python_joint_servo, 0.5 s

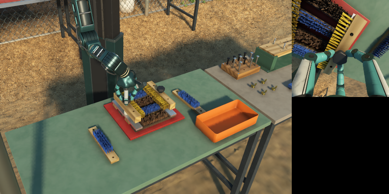R joints -55 11 90 40 -98 97, 235 339 127, 1 1 -100, 82 -58 1, 33, tips 0 -26 152, 21 12 152, -22 12 152. Torso joints 835. Base. Camera 1285 862 1044, -74 -30 -61, -40 92 4
arm.servo_j([-0.953, 0.194, 1.574, 0.702, -1.714, 1.691])
arm.gripper.move(0.033)
arm.move_thumb(0.000, -0.026, 0.152)
arm.move_index(0.021, 0.012, 0.152)
arm.move_middle(-0.022, 0.012, 0.152)
torso.move(0.835)
base.move(0.000, 0.000, 0.000)

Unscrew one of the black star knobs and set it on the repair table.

arm.servo_j([-0.958, 0.157, 1.625, 0.674, -1.588, 1.878])
arm.gripper.move(0.040)
arm.move_thumb(0.000, -0.030, 0.152)
arm.move_index(0.024, 0.014, 0.152)
arm.move_middle(-0.025, 0.015, 0.153)
